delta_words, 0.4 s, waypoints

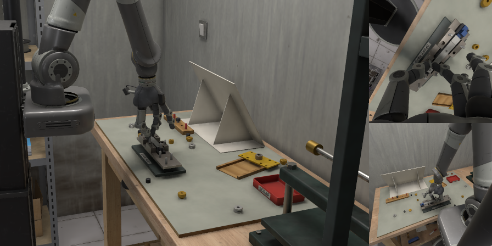R -106 587 1644, 5 100 7, 54 -9 84, 2, tips 0 -13 175, 30 94 176, 0 12 178, -30 95 177. Base. Camera 707, 1 32 95, 100 -3 0

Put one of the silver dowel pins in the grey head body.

R right 1 down 3 near 1 close 2t500511495i500500500m500483492r500500500 B500500500
